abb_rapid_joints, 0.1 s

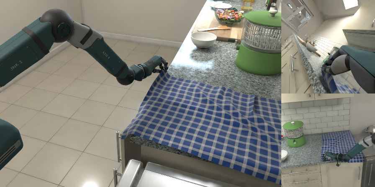R joints 31 57 86 -47 3, 738 -385 953, 65 -35 -68, 56 -38 73, 0, tips 16 39 125, 22 48 125, 3 49 127. Torso joints 631. Camera -310 -640 1523, 79 27 -55, 33 -94 1
MoveAbsJ [30.8,56.8,85.6,-46.7,2.7], vmax, fine, tool0;
g_MoveTo 0.0;
Set_thumb [15.8,39.1,125.3];
Set_index [21.6,48.4,125.1];
Set_middle [3.5,49.3,126.5];
Set_torso [630.7];

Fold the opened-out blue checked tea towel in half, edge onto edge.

MoveAbsJ [29.4,55.3,87.9,-47.0,5.2], vmax, fine, tool0;
Set_thumb [21.4,83.3,99.7];
Set_index [17.5,21.6,109.4];
Set_middle [5.4,33.0,116.5];
